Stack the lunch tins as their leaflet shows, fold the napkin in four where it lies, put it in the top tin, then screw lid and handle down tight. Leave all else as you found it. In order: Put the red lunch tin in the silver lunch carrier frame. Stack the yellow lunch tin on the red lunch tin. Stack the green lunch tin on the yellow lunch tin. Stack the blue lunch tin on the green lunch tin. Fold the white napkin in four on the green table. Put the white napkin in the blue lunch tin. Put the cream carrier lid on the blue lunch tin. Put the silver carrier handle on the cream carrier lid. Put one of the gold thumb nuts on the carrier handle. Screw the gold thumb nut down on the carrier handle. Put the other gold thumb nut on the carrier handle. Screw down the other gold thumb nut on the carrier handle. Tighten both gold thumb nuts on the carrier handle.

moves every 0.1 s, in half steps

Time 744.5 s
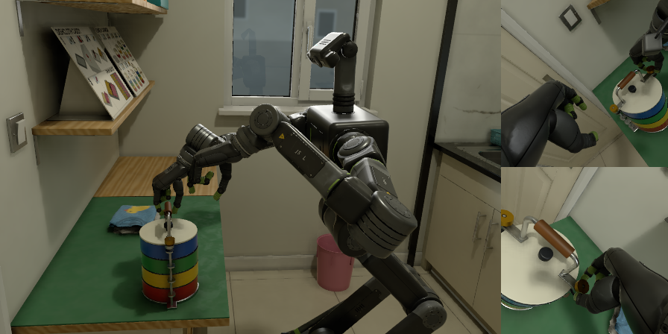C518 R446626528500600500407500463010t514530625i515565625m506544564r490542557l478541551e484603611 L477591477478598502597522491026t515482624i515425625m506456574r490460566l479461560e564585429

Rm500501499r500501499l500501499
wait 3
Rt501509498i501491498m500500501r500500501l500500501
Rt500499500i500501500m500500502
Rt499495500i500505500m500500503r500499502l500499502
Rt495497500i504504500r500499502
Rt489501500i510500500m500500502r500499502l501499502
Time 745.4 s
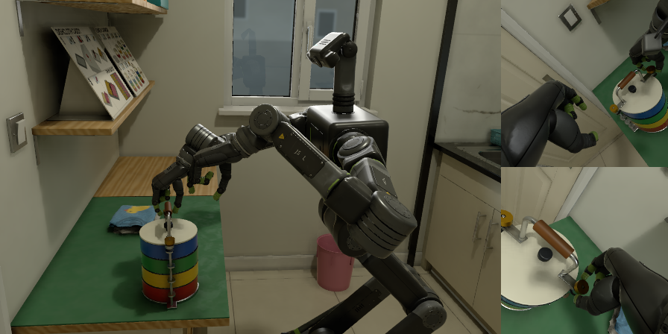C518 R446626528500600500407500464016t513526625i516569625m506545566r490542558l478541552e484603611 L477591477478598502597522491026t515482624i515425625m506456574r490460566l479461560e564585429

Rt486505500i514495500m500500502r500500502
Rt488508499i512493500r500500502
Rt496509499i505492499m500500502l500500501
Rt504510499i498490498r500500501
Rt509511500i494489498r500500501l500500501
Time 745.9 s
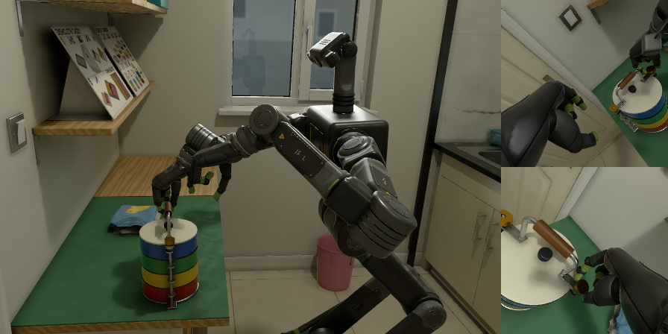C518 R446626528500600500407500464001t500536624i529558624m506545569r490541561l478541554e484603611 L477591477478598502597522491026t515482624i515425625m506456574r490460566l479461560e564585429

Rt511507500
Ri495494498m500500501
Rt510507499r500500501
Rt510507499i495494497
Rt510507498i494494497
